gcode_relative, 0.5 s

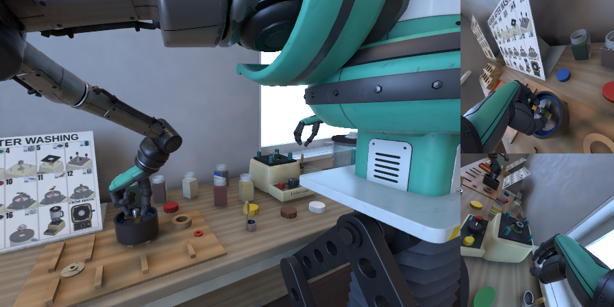R 539 -271 150, 12 24 -96, 42 87 26, 10, tips 15 35 124, 21 59 125, 4 60 125, -12 60 122, -27 62 109. L 362 404 73, 0 0 -100, -48 -88 -1, 15, tips 16 -25 124, 16 -68 125, 7 -43 71, -10 -40 62, -22 -40 56. Base. Camera -214 372 343, 90 -36 -24, -38 -92 -3

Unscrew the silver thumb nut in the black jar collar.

T1 G91 G1 X0.0 Y0.0 Z0.0 A0.0 B0.0 C0.0 S9.8
T2 G91 G1 X0.0 Y0.2 Z0.3 A0.2 B0.1 C-18.3 S14.4
T2 M100 (middle) 0.3 0.1 1.0
T2 M100 (ring) 0.0 0.1 2.7
T2 M100 (little) -0.4 0.3 2.8
